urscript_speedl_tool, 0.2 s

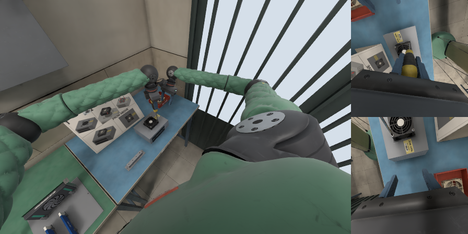R -70 601 650, -26 91 -34, -81 -1 58, 66. L -125 511 513, 0 100 0, 45 0 -89, 29. Base. Head -38 50. Camera 766, 0 77 64, 100 0 0

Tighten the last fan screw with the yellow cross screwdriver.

speedl(in_tool([0.000, 0.000, 0.000, 0.00, 0.00, 0.00]), a=5) # right
rq_move(102) # right
speedl(in_tool([-0.004, 0.000, -0.005, 0.00, 0.00, 1.38]), a=5) # left
rq_move(255) # left
set_base([0.000, 0.000, 0.00])
set_head([0.00, 0.00])
